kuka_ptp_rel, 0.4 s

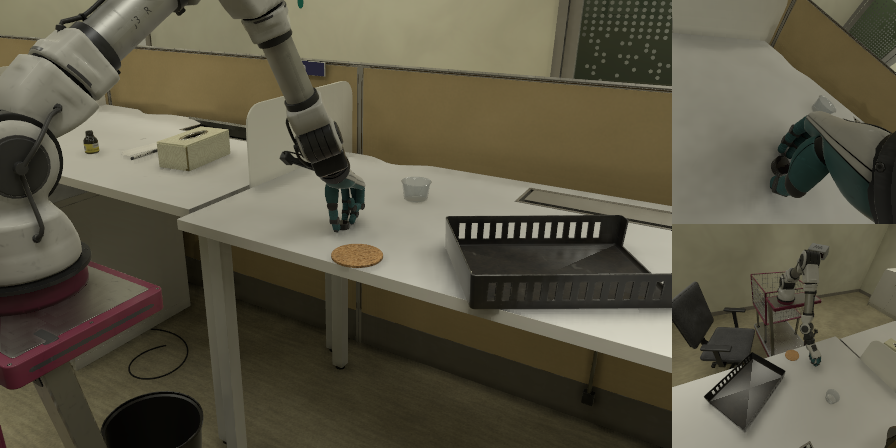R joints 9 49 -5 107 132 18 -145, 909 -197 16, 1 0 -100, 100 8 1, 36, tips 15 22 124, 24 73 125, 6 73 125, -10 40 66. Camera -111 -856 504, 77 51 -38, 55 -84 -1

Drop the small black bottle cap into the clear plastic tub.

PTP_REL {A1 -0.13, A2 0.13, A3 -0.20, A4 -0.04, A5 -0.03, A6 0.16, A7 0.11}
GRIP(28.3)
SET_thumb({thumb_x 0.1, thumb_y 3.6, thumb_z 0.0})
SET_index({index_x 0.5, index_y -5.1, index_z 0.0})
SET_middle({middle_x 0.5, middle_y -5.2, middle_z 0.0})
